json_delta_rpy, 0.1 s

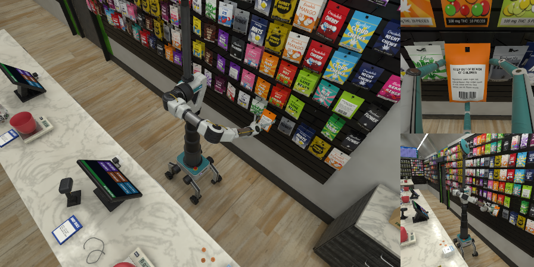R 460 367 49, -1 95 -31, 87 -14 -47, 140, tips 0 -68 202, 61 34 202, -80 47 201. Base. Camera 983 -903 1470, -44 45 -78, 71 71 1

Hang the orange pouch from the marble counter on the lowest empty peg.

{"arm": {"position": {"x": 0.4, "y": 5.7, "z": -2.4}, "grip": 0.72}}
